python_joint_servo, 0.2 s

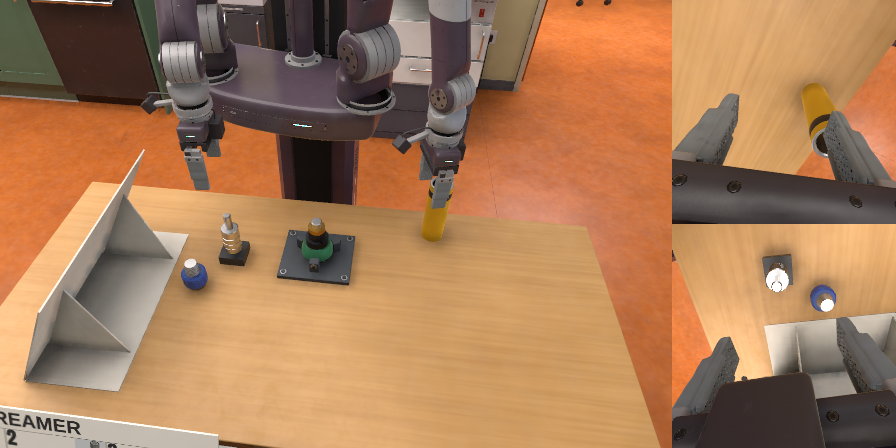R joints -24 -5 41 109 0 35 -81, 326 -68 283, 0 0 -100, 97 26 0, 94. L joints 54 -1 38 128 2 15 59, 194 372 230, 1 -1 -100, -90 -43 0, 80. Torso joints 778. Base. Camera 978 395 893, -67 -20 -71, -29 96 1
right.servo_j([-0.421, -0.087, 0.708, 1.907, 0.004, 0.611, -1.413])
right.gripper.move(0.094)
left.servo_j([0.948, -0.010, 0.656, 2.232, 0.036, 0.263, 1.033])
left.gripper.move(0.080)
torso.move(0.778)
base.move(0.000, 0.000, 0.000)

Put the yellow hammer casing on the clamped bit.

right.servo_j([-0.422, -0.087, 0.708, 1.907, 0.002, 0.611, -1.411])
left.servo_j([1.067, -0.022, 0.670, 2.262, -0.018, 0.234, 1.137])
left.gripper.move(0.081)
